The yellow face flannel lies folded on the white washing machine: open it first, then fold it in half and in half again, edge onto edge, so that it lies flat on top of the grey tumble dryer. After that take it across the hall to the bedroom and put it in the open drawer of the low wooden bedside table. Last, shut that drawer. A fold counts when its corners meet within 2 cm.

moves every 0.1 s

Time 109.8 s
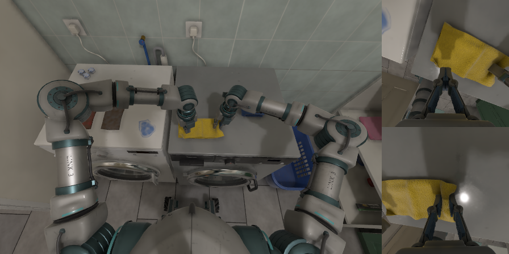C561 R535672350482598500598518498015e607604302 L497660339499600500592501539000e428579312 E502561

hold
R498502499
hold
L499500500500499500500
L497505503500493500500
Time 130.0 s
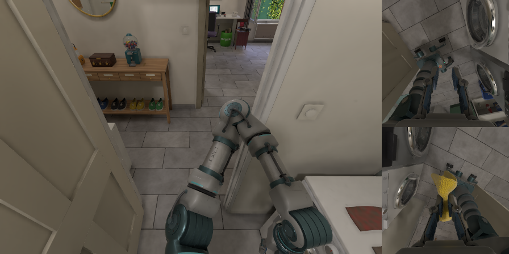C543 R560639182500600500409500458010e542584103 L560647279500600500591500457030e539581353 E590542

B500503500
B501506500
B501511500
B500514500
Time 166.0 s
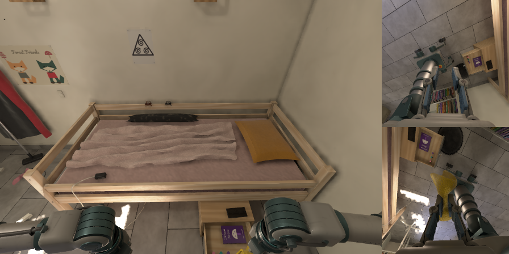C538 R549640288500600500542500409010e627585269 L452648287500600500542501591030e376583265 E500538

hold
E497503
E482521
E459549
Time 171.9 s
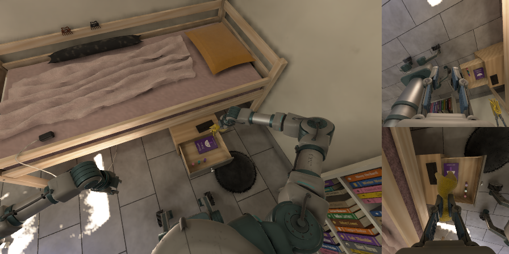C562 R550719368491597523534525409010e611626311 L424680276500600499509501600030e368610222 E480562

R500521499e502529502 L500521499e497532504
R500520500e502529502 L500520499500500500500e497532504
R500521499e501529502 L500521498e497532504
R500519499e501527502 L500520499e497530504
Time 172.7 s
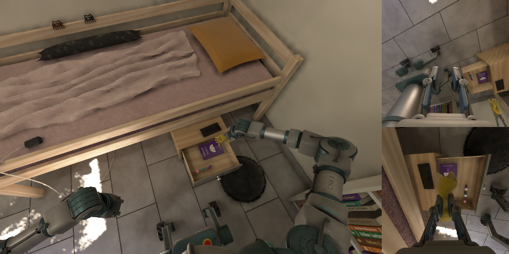C563 R557716348491597523534524409010e621627293 L431676256500600498509502600030e372614204 E480562

R500521499e502530502 L501522499e497533505
R500520500e501529502 L500521499e498532505
R500518500e501527502 L500519499e498530505
R500518500e501527502 L500518499e498530505
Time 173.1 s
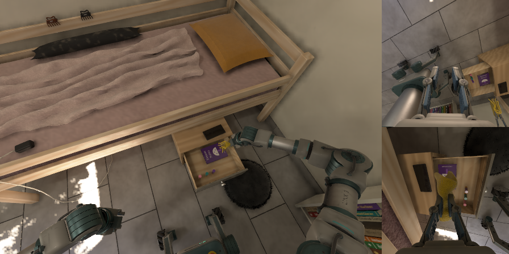C563 R561713337491597522534524409010e626627282 L435674245500600498509502600030e375615194 E480562

R500518499e501527502 L500519499e498530505
R500518500e501528502 L500522499499500499500e498531505
R501517501e502528501 L501525498497500499500e498530507
R500517500501500500500e501528501 L501528496496500499500e498529508
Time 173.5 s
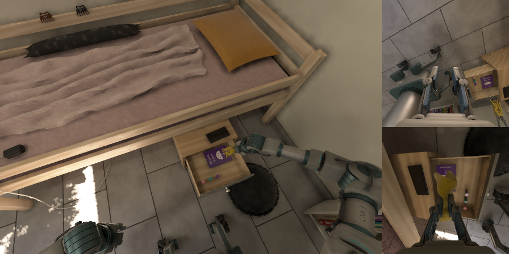C563 R565709326491597522534524409010e632625271 L439672234501600495509504599030e378615185 E480562

R499513500e502526501 L501526496496500499500e498527507
R499508500502501501500e502523501 L501520496497500499500e498523506
R500503501e501517500 L501512497498500499500e499515504
R500499501e499510500
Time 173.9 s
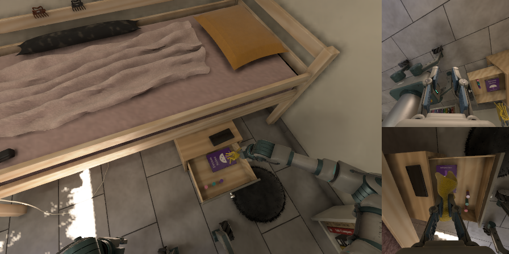C563 R568702318491597524534526410010e636624262 L443669225502600492509508599030e380615178 E480562

hold
hold
hold
hold
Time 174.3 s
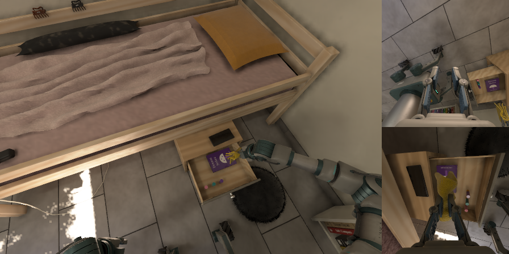C563 R568702319491597524534526410010e636625263 L443670225502600492509508599030e380615179 E480562

hold
hold
hold
hold
hold
R500498500
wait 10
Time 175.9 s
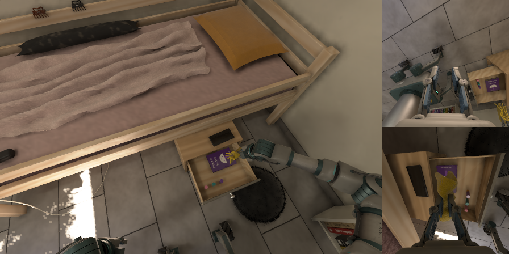C563 R568702319491597524534526410010e636625263 L443670225502600491509508599030e380615179 E480562

R499521500504501501500
R498543501508501502500
R498552503509500503500
R498549504509500504504
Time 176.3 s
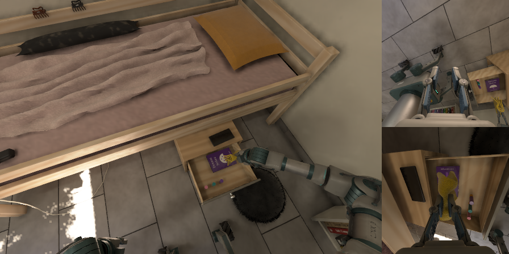C563 R567717320489594531533533412010e634632262 L443670225503600491509508599030e380615179 E480562

R497546507509501503500
R496543510508501503500
R496541511507500503500
R497539510507500502500
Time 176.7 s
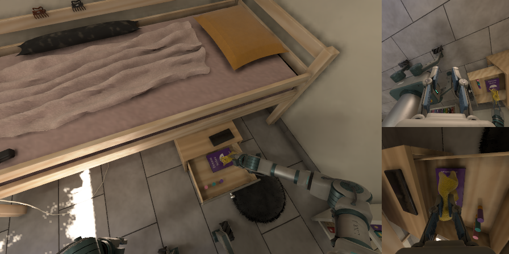C563 R565737324485590540531543415010e627643261 L443670225502600491509508599030e380615179 E480562

R500532500504500501500
R504524488501500500500
R508519480498500499500
R509517477495500498500
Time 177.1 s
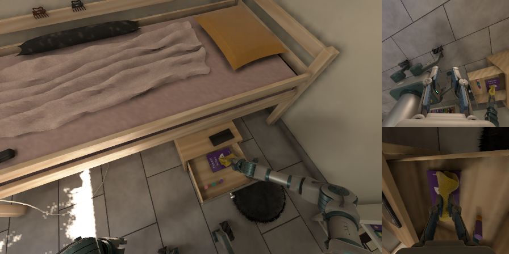C563 R567749320485590541531544416010e624650259 L443670225502600491509508599030e380615179 E480562

R509518475491500497500e495501503
R509519476489500496500
R509516477487500495500
R509514475484500494500
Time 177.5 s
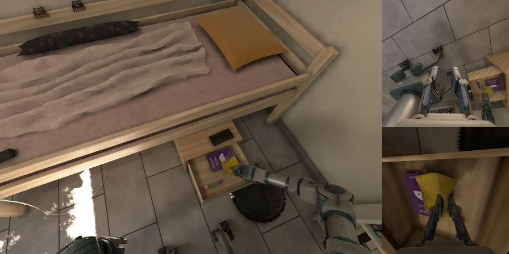C563 R570757312489595530533532411010e623650260 L442670225502600491509508599030e380615179 E480562

R509511475483500493500
R508509476483500494500
R505504485489500496500
R501500494495500498500
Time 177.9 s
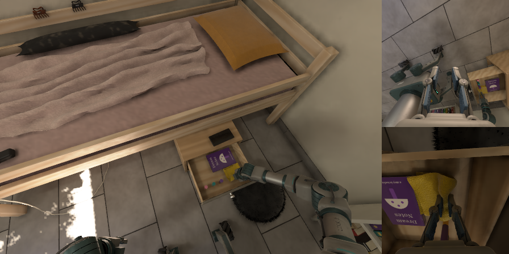C563 R574762302497600507535507407010e620651262 L443670225502600491509508599030e380615179 E480562

hold
hold
R501503499
R501506497499500500512
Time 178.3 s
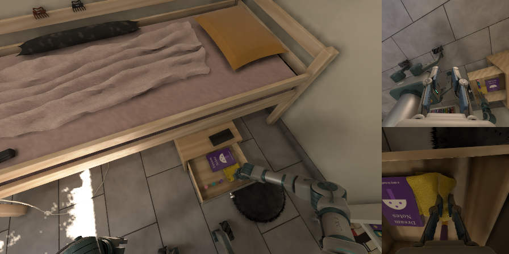C563 R574763302498600506535506407010e619651263 L443670225502600491509508599030e380615179 E480562

R501504497
R501500498500500499528
R501497499
R500494498
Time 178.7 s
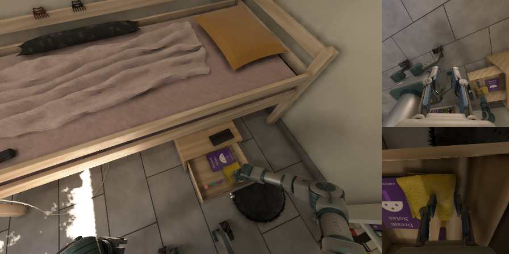C563 R574764301499600505535505407040e619652262 L443670225503600491509508599030e380615179 E480562

R500477499
R500458500
R500448500
R500448499
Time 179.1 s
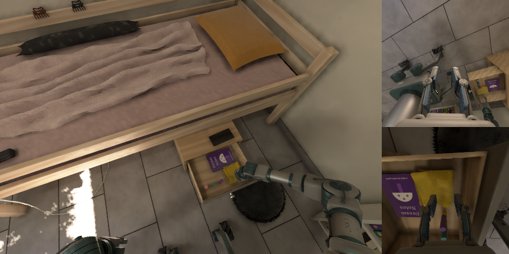C563 R574750301499600506535506407040e626644262 L442670225502600491509508599030e380615179 E480562

R500450497
R499452493500500501500
R498460478505500505500
R496470468509500509500
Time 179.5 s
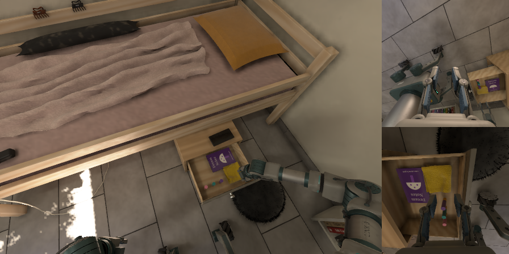C563 R574731296496600509535510407040e636633259 L443670225503600491509508599030e380615179 E480562

R497482475507500507500
R498493490
R499499498500500501500
hold
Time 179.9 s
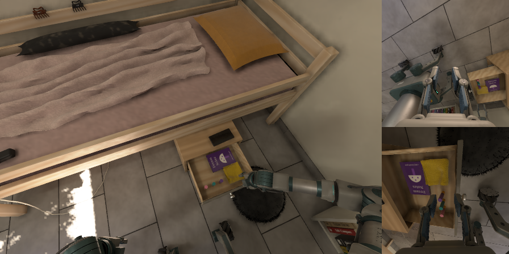C563 R573727290490598515534518408040e641629255 L442670225503600491509508599030e380615179 E480562

hold
hold
hold
R480502505499500499503e484513514
R460505511497500498505
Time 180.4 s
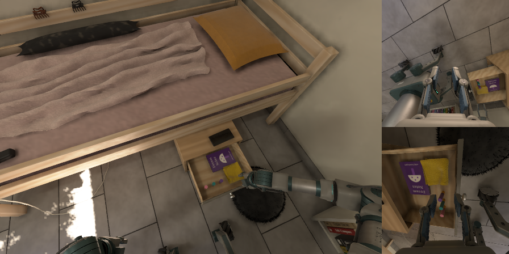C563 R572727290490598515534517407040e639631257 L442670225502600491509508599030e380615179 E480562

R450507514496500497500
R451507513497500497503
R450506513498500497500
R450506513497500497500
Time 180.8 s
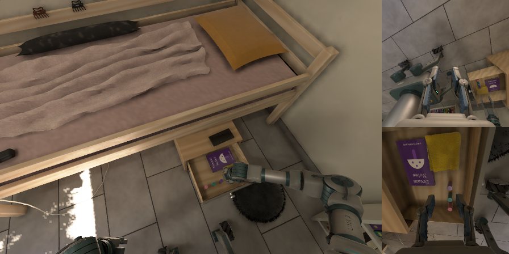C563 R549731297494599509535511407048e621643267 L443670225502600491509508599030e380615179 E480562

R451506513497500497500
R455506513498500497500
R472503507499500498500
R490499502500500500503
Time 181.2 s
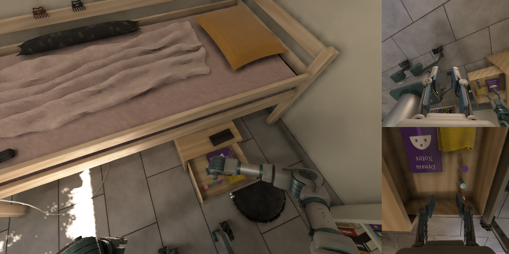C563 R531734302499600505535505407048e603650273 L443670225503600491509508599030e380615179 E480562

hold
hold
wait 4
R501499500
hold
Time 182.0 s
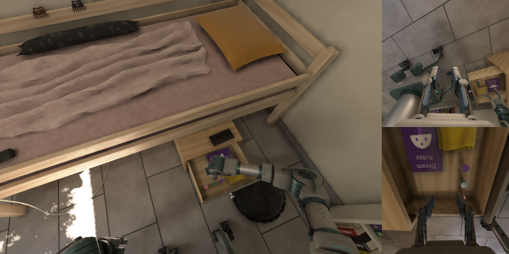C563 R531734302498600505535506407051e603650273 L443670225503600491509508599030e380615179 E480562

hold
hold
R520496489502500502490
R538494478505500505480
R547494473506500506500
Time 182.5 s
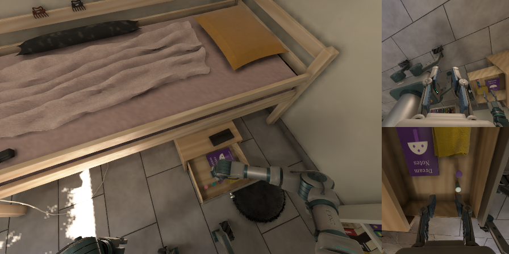C563 R539733298495599509535510407035e613648270 L443670225503600491509508599030e380615179 E480562

R546494473506500506486
R546494473506500506500
R546493472506501506488e544472474
R545494473506501506500
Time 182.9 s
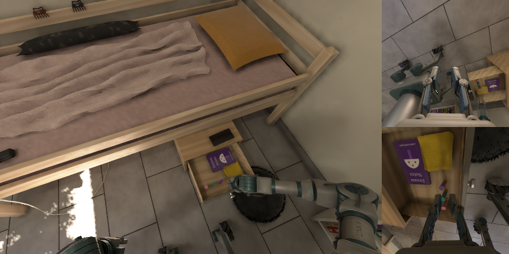C563 R558731286486597518533522408013e634638258 L443670225503600491509508599030e380615179 E480562

R545494473506500507487
R543496474505500507500
R539500477505500506500
R525508485504500503500e512495480
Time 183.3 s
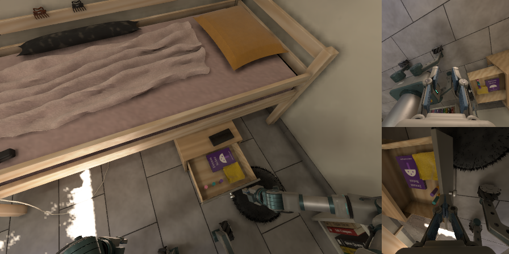C563 R576730276477594526530532410000e647625247 L442670225503600491509508599030e380615179 E480562

R513516493502500501500e505514481
R507521498e500523483
R503529501e495529486
R500535504e489534490
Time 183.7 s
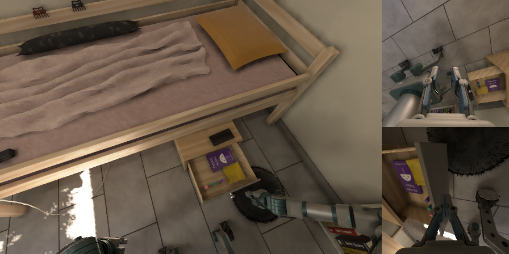C563 R580739274476593527529534411000e648633239 L443670225503600491509508599030e380615179 E480562

R497528507
R495514511
R495504514
R494500516
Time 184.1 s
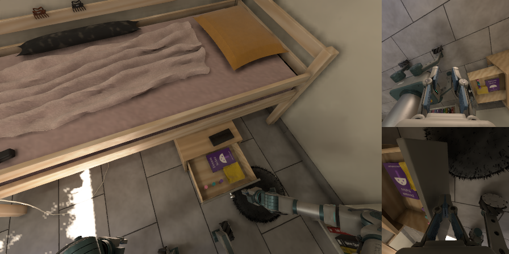C563 R578748279476593527529534411000e644641239 L442670225502600491509508599030e380615179 E480562

R492498520
R490498524
R489497528
R488497530
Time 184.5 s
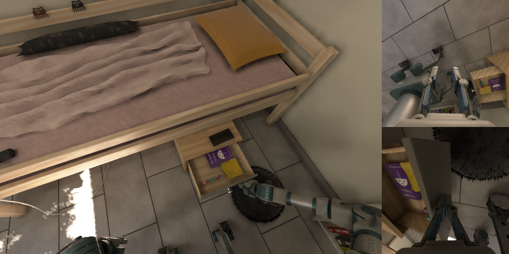C563 R575748288476593527529533410000e640644243 L442670225502600491509508599030e380615179 E480562

R487497534
R486497537
R486497538
R486497538e479508521
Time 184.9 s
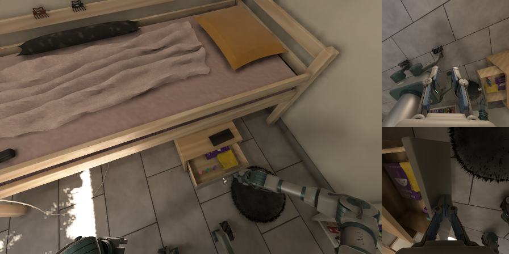C563 R569748303476593527530533410000e633648250 L443670225502600491509508599030e380615179 E480562

R486497538
R486496538
R486496536501501501500
R486497535
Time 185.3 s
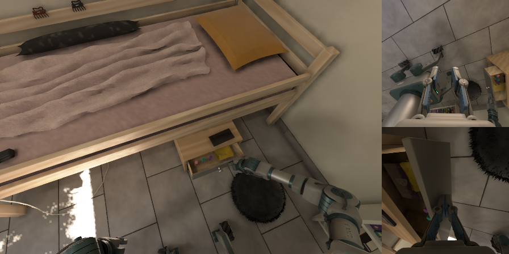C563 R563748319476593527529533410000e624651258 L443670225502600491509508599030e380615179 E480562

R488498530501500500500
R490498525
R492497522
R492497521
